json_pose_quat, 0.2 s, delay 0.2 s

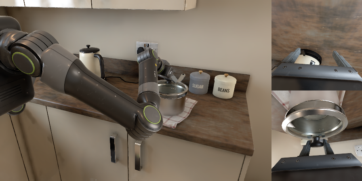R 586 -491 154, 73 -30 -61, 38 93 0, 40. L 536 108 73, 43 -20 -88, 9 98 -18, 110. Camera -306 -691 500, 84 35 -41, 39 -92 0
{"right": {"position": [0.586, -0.491, 0.154], "rotation": [0.431, 0.173, 0.882, -0.083], "gripper": 0.040}, "left": {"position": [0.536, 0.108, 0.073], "rotation": [0.225, 0.023, 0.969, -0.098], "gripper": 0.110}}

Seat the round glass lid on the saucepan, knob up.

{"right": {"position": [0.587, -0.491, 0.153], "gripper": 0.030}}
